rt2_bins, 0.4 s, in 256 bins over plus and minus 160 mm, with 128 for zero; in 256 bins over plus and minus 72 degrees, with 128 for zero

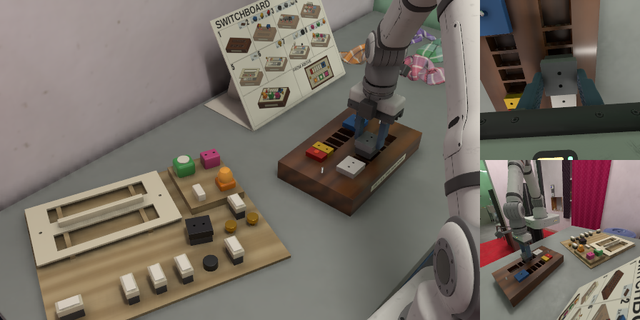R 482 -375 96, 0 0 -100, -99 -12 0, 44. Base. Camera -36 465 788, 59 -51 -62, -66 -75 -1

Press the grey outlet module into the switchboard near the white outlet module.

0 128 125 125 128 129 129 180 128 128 128
